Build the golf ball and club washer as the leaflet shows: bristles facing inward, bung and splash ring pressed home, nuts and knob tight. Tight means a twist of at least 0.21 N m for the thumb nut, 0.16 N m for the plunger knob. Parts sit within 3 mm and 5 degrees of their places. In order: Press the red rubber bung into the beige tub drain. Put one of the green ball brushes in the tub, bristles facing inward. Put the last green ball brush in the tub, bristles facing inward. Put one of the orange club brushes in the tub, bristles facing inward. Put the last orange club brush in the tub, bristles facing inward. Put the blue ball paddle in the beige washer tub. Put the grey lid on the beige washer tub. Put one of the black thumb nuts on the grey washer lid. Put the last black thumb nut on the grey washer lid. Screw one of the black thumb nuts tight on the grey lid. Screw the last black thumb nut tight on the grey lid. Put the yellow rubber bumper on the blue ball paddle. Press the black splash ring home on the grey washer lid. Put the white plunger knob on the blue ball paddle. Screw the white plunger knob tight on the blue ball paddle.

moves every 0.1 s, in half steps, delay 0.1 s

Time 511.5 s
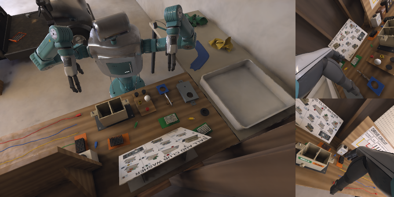C559 R412640361500600500510500400096t515488623i521606624m504606625e354637394 L528635392500600500490500599096t515512623i521394624m504394625e565641444

hold
R500498500 L500498500
R499490503e502492504 L499490503e499492503
R500480504e501482506 L499480503e498482505
R500470504e503474510 L500470504e497472506
R501464502e504468512 L500464504e497466506
R500458500498500501500e506464512 L499458503e495460507
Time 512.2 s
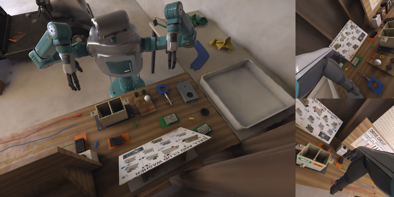C559 R412635362500600500510500401096t515488623i521606624m504606625e355632396 L528630393500600500490500599096t515512623i521394624m504394625e565636445

R499450503e509460513 L498450501497500499500e493456504
R499442503e512456514 L500444500e489454501
R500448500e511458512 L500450500e489456501
R500458500e508464511 L500458500e493460504
R500460500e506464511 L500460500e494462505
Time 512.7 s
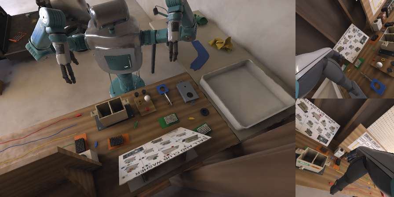C559 R412621362500600499510499401096t515488623i521606624m504606625e357621400 L528617393500600499490501600096t515512623i521394624m504394625e562624446

R500456500499500498500e506462512 L501456502e494460505
R500460500e504462512 L501458502e494460505
R500460500e505460513 L500458500e494460505
R500460500e506462512 L499460498e493462504
R500464500e507466510 L500464500e495466503
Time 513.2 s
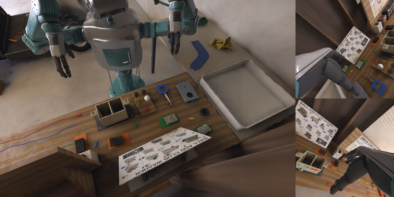C559 R412610362500600499510499401096t515488623i521606624m504606625e359611403 L528606393500600499490501599096t515512623i521394624m504394625e560613447

R500460500e507464510 L500462500e495462503
R500454500e508458511 L500456500e494458505
R500456500e506456512 L500456500e494456505
R500458500e506458512 L500456500e494456505
R501458497e508458511 L499456498e493456504
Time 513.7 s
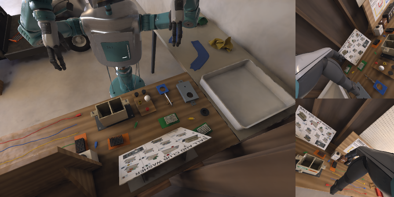C559 R412599362500600499510499401096t515488623i521606624m504606625e361600406 L528595393500600499490501599096t515512623i521394624m504394625e559602448

R499454498e508456511 L501454497e493456504
R500454500e508456511 L502456499e493456504
R500456500e508458511 L500456500e493458504
R502462499e507462510 L499460498e492462502
R501466497e506466508 L499464498e494464501
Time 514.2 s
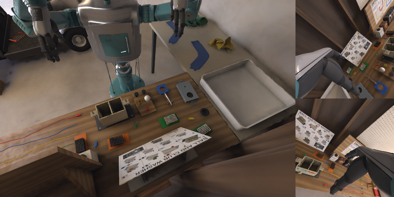C559 R412588362500600499510499401096t515488623i521606624m504606625e363589409 L528583393500600499490501599096t515512623i521394624m504394625e557591449

R499462498e508462507 L500462500e494462501
R500456500e509460509 L500458500e493458504
R500462500e508464507 L500464500e495462503
R500464500e508464507 L501464497e494464501
R499466498e507466505 L501466497500500500500e494464501
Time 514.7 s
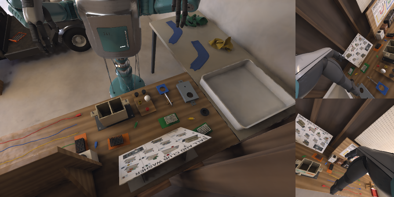C559 R412578361500600499510499401096t515488623i521606624m504606625e365580411 L528573393500600499490501599096t515512623i521394624m504394625e555582449

R499466498501500502500e510466506 L499464498e494464501
R502466499e512466505 L500464500e494464501
R502468499e509470504 L502468499e496466502
R501476497e505478502 L501476497503500501500e500470504
R499484498e504486500 L499484498e502478504
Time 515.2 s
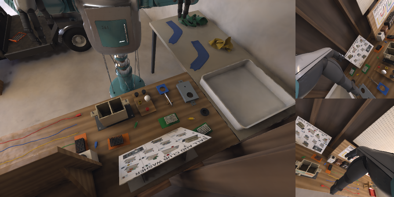C559 R412569361500600500510500401096t515488623i521606624m504606625e367572412 L528565392500600499490501599096t515512623i521394624m504394625e554573450

R499494498e505498497 L499494498500500500500
hold
R502500499502500499500
hold
hold
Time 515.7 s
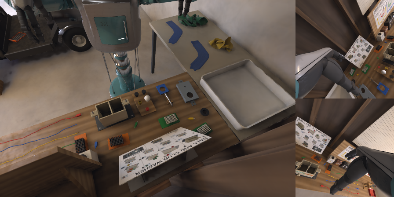C559 R412568361500600500510500401096t515488623i521606624m504606625e368572412 L528563392500600500490500599096t515512623i521394624m504394625e554572450

hold
L494526489501504502500e512510510
L489556479501510502500e524522519
L486582473502514504500e527532522
L480594470500518504500e525546514
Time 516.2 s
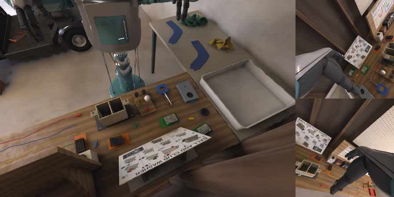C559 R412568361500600500510500401096t515488623i521606624m504606625e368572412 L527571389499600500495500600096t515512623i521394624m504394625e558575453

L481602467500518504500e523556509
L482602465501518506500e517550507
Re502502499 L482604465503518505500e511556499
L482604465500518504500
L480604465500518504500
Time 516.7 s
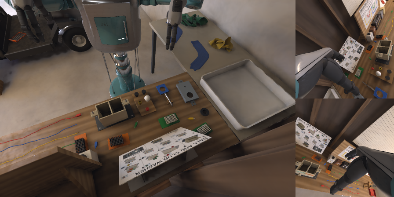C559 R412568361500600500510500401096t515488623i521606624m504606625e368572412 L521598380495600502511498599096t515512623i521394624m504394625e561590454

L478606466500518504500
L480604465500518504500
L482604465500516504500
L482602465500516504500
L480602465500518504500
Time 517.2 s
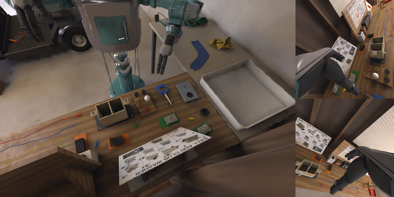C559 R412568361500600500510500401096t515488623i521606624m504606625e368572412 L516625371492600504527498596096t515512623i521394624m504394625e560602451

L480600465502518504500
L478598466502518504500
L478598466500518504500e475538477
L478600466500518504500e470538477
L479600468500516504500e464542474
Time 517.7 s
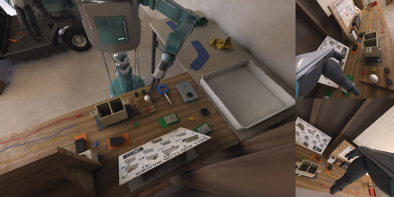C559 R412568361500600500510500401096t515488623i521606624m504606625e368572412 L510652362489599507543498590096t515512623i521394624m504394625e554613445

L479598468500516504500e457544470
L478600466500518504500e449544470
L478600466500518504500
L483586473499514503500
L487564480498510501500
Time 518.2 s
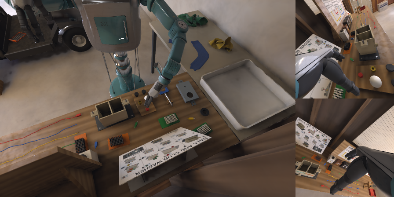C559 R412568361500600500510500401096t515488623i521606624m504606625e368572412 L504678354486598510557499582096t515512623i521394624m504394625e539624436

L493536490
L496512497500502500500
L502500499
hold
hold
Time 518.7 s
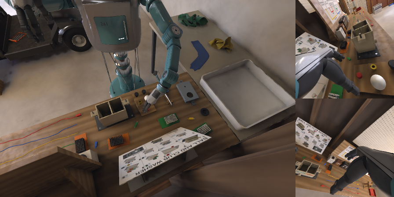C559 R412568361500600500510500401096t515488623i521606624m504606625e368572412 L503684352486598511559500580096t515512623i521394624m504394625e535626435

Lm500501500
Li498500500m500515500
Li496500500m500547485
Li495500500m501554465
Lm502540454
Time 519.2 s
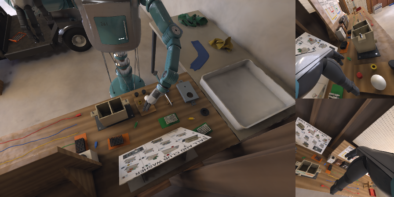C559 R412568361500600500510500401096t515488623i521606624m504606625e368572412 L503684352486598510559500580080t515512623i517394624m504440609e535626435

Li498500500m502517465
hold
hold
Lm500500499
L496516500t500495501i500505501
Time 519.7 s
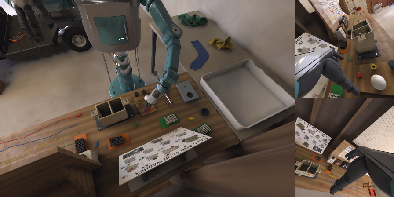C559 R412568361500600500510500401096t515488623i521606624m504606625e368572412 L503684352486598510559500580072t515512623i516395624m506457575e535626435

L490546503t500489501i500511501
L485574506t500488501i500512501
L486588507t500487500i500512500
L489582508t500488500i500513500
L492560506t500488500i500513500
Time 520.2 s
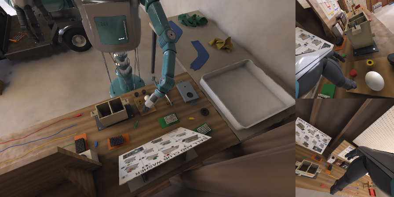C559 R412568361500600500510500401096t515488623i521606624m504606625e368572412 L500702354486598511560500580045t515495624i516413625m506457575e526633434

L496534505t500498500i500502500
L496514502t500493500i500505500m500500499
L498504501t500499500i500502500
Lt500496500i500505500
Lt500497500i500505500
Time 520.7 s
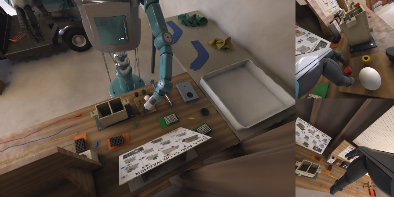C559 R412568361500600500510500401096t515488623i521606624m504606625e368572412 L499706354486598510559500580033t515487624i516421625m506457574e524635433

Lt500496500m500500501
Lt500496500i500505500
Lt500496500i500504500
Lt500496500i500504500
Lt500496500i500504500
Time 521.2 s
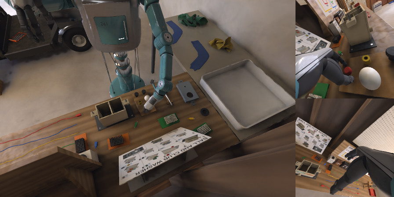C559 R412568361500600500510500401096t515488623i521606624m504606625e368572412 L499706354486598511559500580024t515481624i516428625m506457575e524635433

Lt500495500i500504500
Lt500495500i500504500
Lt499495500i499504500
Lt499495500i499505500
Lt500495500i500505500
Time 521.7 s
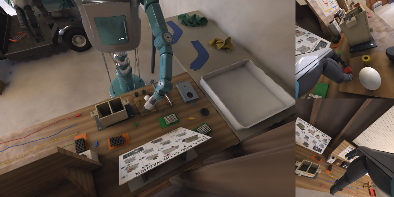C559 R412568361500600500510500401096t515488623i521606624m504606625e368572412 L499706354486598510559500580014t515474625i515434625m506457575e524635433

Lt500495500i500505500
Lt500498499i500502499
Lt501491497i502509497m500500498
Lt502483495i503517494m500500497
Lt502479494i503520493m500500497
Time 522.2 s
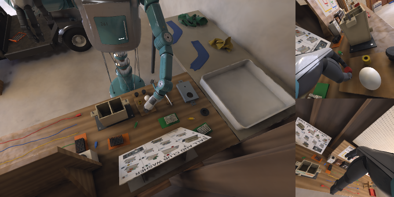C559 R412568361500600500510500401096t515488623i521606624m504606625e368572412 L499706354486598510559500580009t515471624i516438625m506456573e524635433

Lt502480494m500500497
Lm500500497
Lm500500497
Lm500500497
hold
L500496500m500500497
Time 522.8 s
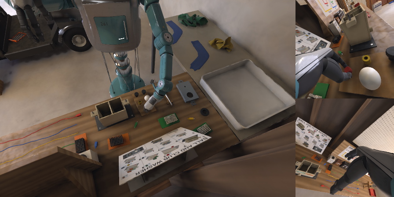C559 R412568361500600500510500401096t515488623i521606624m504606625e368572412 L499706354486598511559500580009t515471624i515438625m506456568e524635433

L502478499
L504456500m500500497
L502432504492500497500e567478521
L497420511486502494500
L496434522476504492500m500499498
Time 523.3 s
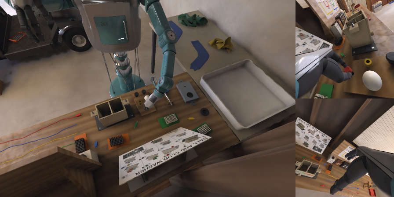C559 R412568361500600500510500401096t515488623i521606624m504606625e368572412 L500696354488599507560502580009t515471624i515438625m507456564e536631438

L497456529469506492500
L497472533465506489500
L494476532465506489500
L492478533463506490500
L494478532462508488500
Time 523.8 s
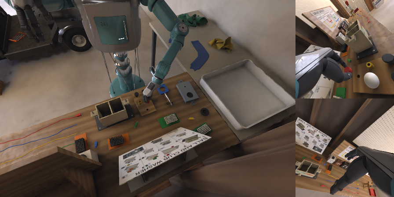C559 R412568361500600500510500401096t515488623i521606624m504606625e368572412 L499685361497598478564519575009t515471624i515438625m507455563e552630452

L493480531464508487500
L490484532464506487500
L487488532463506485500
L483490529464506483500
L475496526466506482500
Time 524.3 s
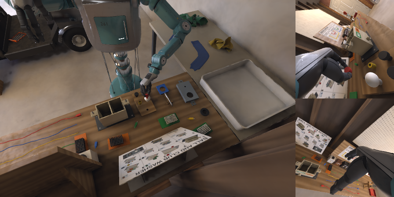C559 R412568361500600500510500401096t515488623i521606624m504606625e368572412 L497680368506585447571533562009t515471624i515438625m507455563e555638465

L463502524467506479500
L443514521469506475500
L426524518474504471500
L413532516476502467500
L408534514476502467500
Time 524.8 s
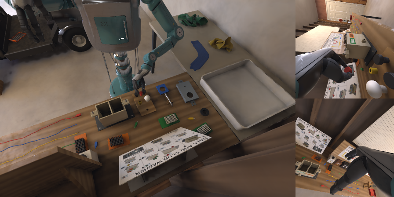C559 R412568361500600500510500401096t515488623i521606624m504606625e368572412 L484683373519565426581532549009t515471624i515438625m507455563e542655472

L405538513476502467500
L404538511478502466500
L404540510478500466500e398544508
L405540509478500466500
L404538511478502466500
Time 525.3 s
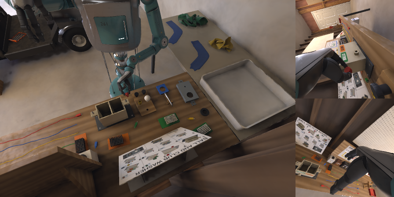C559 R412568361500600500510500401096t515488623i521606624m504606625e368572412 L459692375534540415589515543009t515471624i515438625m507455563e515669475

L408538510479504468500
L426542500483504475500
L451544487488502481500
L481540476494500488500
L502530474
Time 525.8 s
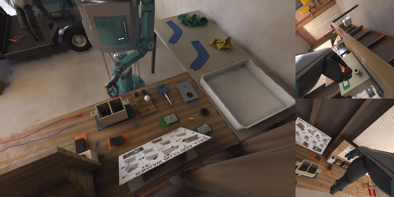C559 R412568361500600500510500401096t515488623i521606624m504606625e368572412 L441702375540518410592500540009t515471624i515438625m507455563e496670472

L507518483500502500500
hold
hold
hold
hold
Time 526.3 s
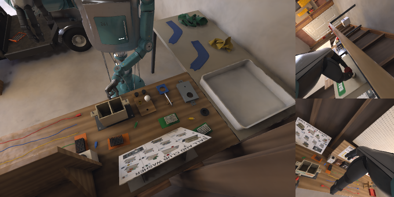C559 R412568361500600500510500401096t515488623i521606624m504606625e368572412 L442705372539517410592500540009t515471624i515438625m507455563e496669470

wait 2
L502500499t503471489i505527488
L503500494500498500500t504469487i506530486
L504500491t504468486i506531485
L504500491
L504502491
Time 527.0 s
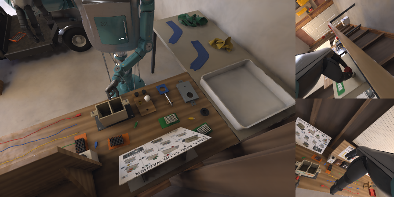C559 R412568361500600500510500401096t515488623i521606624m504606625e368572412 L442705370540517410591500541008t515470624i516438625m507455563e496669469

L504502491
L503500492
L504500491
L506500490
L507500487
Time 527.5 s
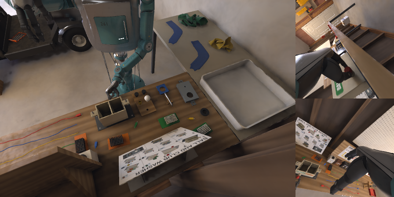C559 R412568361500600500510500401096t515488623i521606624m504606625e368572412 L443705369540517410591500540008t515470624i516438625m507455563e496668467

L507500487
L504500491
hold
hold
L504500491
L507500487
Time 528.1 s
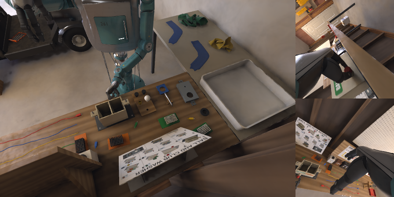C559 R412568361500600500510500401096t515488623i521606624m504606625e368572412 L444705368540517410591500540008t515470624i516438625m507455563e495668467

L508500485
L508500485
L508498485
hold
hold
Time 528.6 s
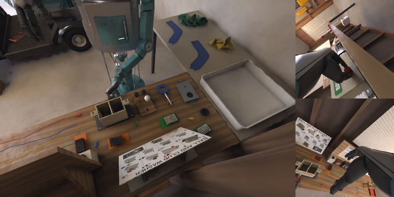C559 R412567361500600500510500401096t515488623i521606624m504606625e368572412 L444705367540518410591500540008t515470624i516438625m507455563e495668466

L507500487
hold
L499500498t502476491i504524490
L503500496t501492498i501509498
L505502493t500501500i499500500
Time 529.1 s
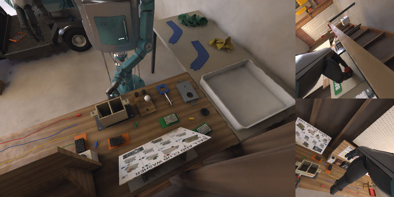C559 R412568361500600500510500401096t515488623i521606624m504606625e368572412 L444705367540517410591500541009t515471624i517438625m507455563e495668466

Lt500501500i499499500
L504502495t501501500i500498500
Lt500502500
L497500506t500505500i500495500m500500502
L486494530t500510500i500488499m500501506
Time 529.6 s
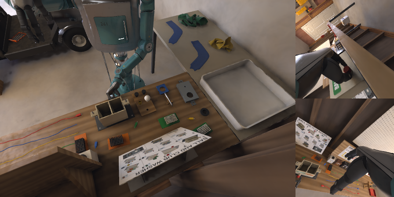C559 R412568361500600500510500401096t515488623i521606624m504606625e368572412 L444705367540517410591500541015t515474624i516434626m507455563e496668466

L478482552m500502507
L478448557i499494500m500501507
L486420548501498502500m500500506
L512418541506492511500
L541436540509484518500t500501501e531508542
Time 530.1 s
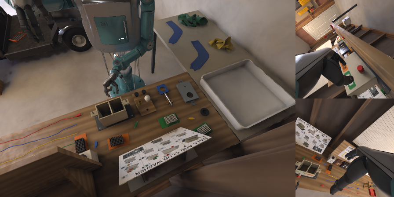C559 R412568361500600500510500401096t515488623i521606624m504606625e368572412 L441692379541521411591502542027t515482624i515424625m507457573e498671478

L561462536512480523500
L569484534515478524500
L572492530516478526500
L574492529514478527500
L574492529515478528500
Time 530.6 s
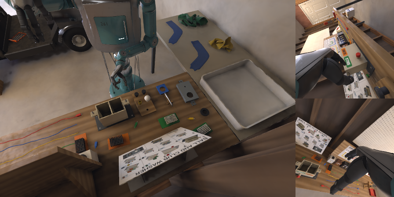C559 R412568361500600500510500401096t515488623i521606624m504606625e368572412 L460687389549542424579514559028t515483625i515424625m507456574e507672489

L574492529517478527500
L574492529516478526500
L574494529516478526500
L575494531516478526500
L572496530515478524500e534490527
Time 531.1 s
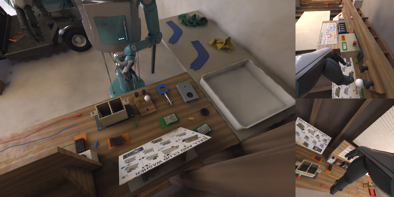C559 R412568361500600500510500401096t515488623i521606624m504606625e368572412 L479686397549565441562522576028t515483625i515424625m507456574e516671499

L559496528513482520500
L547496521511486517500
L526498511
L508500503501496502500
L500500500500498500500
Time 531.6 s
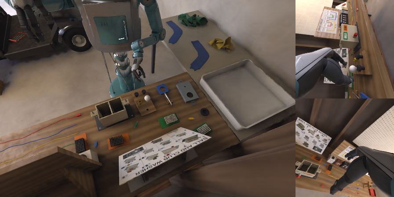C559 R412568361500600500510500401096t515488623i521606624m504606625e368572412 L489685402546574451551523583028t515483625i515424625m507456574e521669502

hold
hold
B503499504
B512495517
B525490534
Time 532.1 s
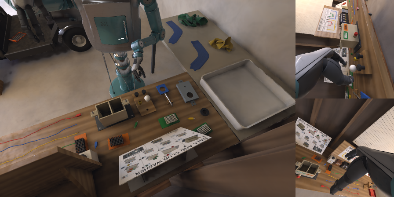C559 R415567359500600500512500401096t515488623i521606624m504606625e369572408 L491685402547574453549523584028t515483625i515424625m507456574e520669502

B536486549
B543484559
B546484563
B544485560
B537487551
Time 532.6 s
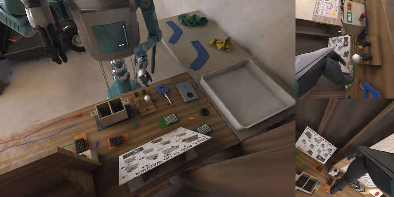C559 R441568333500600501533501406096t515488623i521606624m504606625e386572372 L506685391556575464529523593028t515483625i515424625m507456574e513669496

B527490537
B514494520
hold
hold
hold
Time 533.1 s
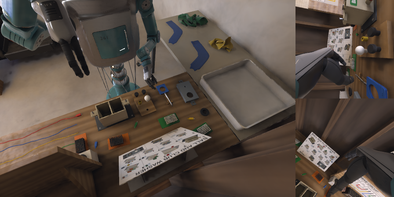C559 R451567326500600500540500408096t515488623i521606624m504606625e393572361 L511685389559574468523523595028t515483625i515424625m507456574e511669494

hold
hold
hold
hold
L512498476502494508500
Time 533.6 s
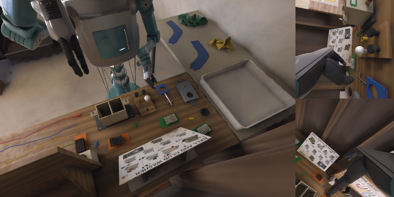C559 R451568326500600500540500408096t515488623i521606624m504606625e393572361 L511685389559574468523523595028t515483625i515424625m507456574e511669494

L524496451505488518500
L536494430507482526500
L543492421507478530500
L543492419508478532500
L543492419508478532500e517484399
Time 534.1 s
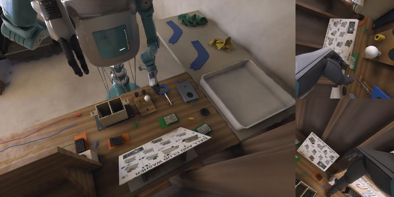C559 R451568326500600500540500408096t515488623i521606624m504606625e393572361 L520685372544588481502520598028t515483625i515424625m507456574e510671472

L543492421505478531500e540470403
L543492423505478531500e548462410
L544494425507480530500e538456413
L543494423508480532500e535448416
L543494423508478532500e536440418
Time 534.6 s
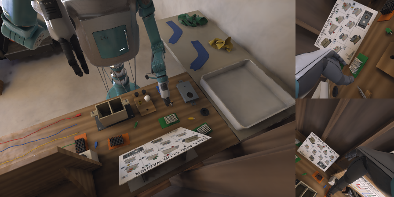C559 R451568326500600500540500408096t515488623i521606624m504606625e393572361 L530683352520598494478510597028t515483625i515424625m507456574e520660447

L546494424507478530500e536432422
L540494434504482525500e527436434
L530494450501486520500e513450451
L516498474501492511500
hold
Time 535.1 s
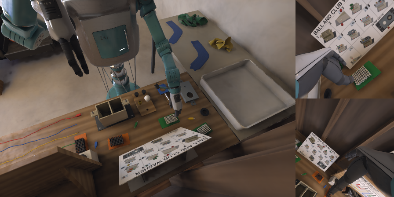C559 R451568326500600500540500408096t515488623i521606624m504606625e393572361 L538682337500600500463500593028t515483625i515424625m507456574e525646431

hold
hold
Li500498500m500500501
Lt500507501i501491502m499499512
Lt500517501i503484502m498488533
Lt500524499i505477499m498459546
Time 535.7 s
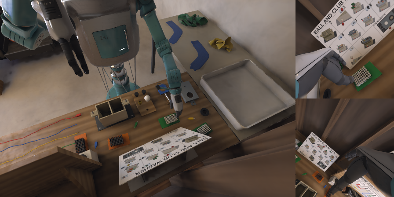C559 R451568326500600500540500408096t515488623i521606624m504606625e393572361 L538682337500600500463500593035t515487625i515417627m506457582e525646432

Lt500522497i505481497m498446537
Lt500513497m500457516
Lm500474502
Lm500488499
hold
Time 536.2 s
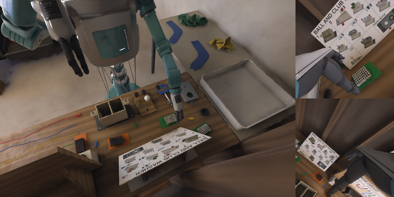C559 R451568326500600500540500408096t515488623i521606624m504606625e393572361 L538682337500600500463500593096t515512623i521395624m504398626e525646432

hold
Lm500499500
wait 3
L497524499t500494502i500505501m500504500
L496550497t500491502i500508501m500508500
L496574497t500491501m500512500
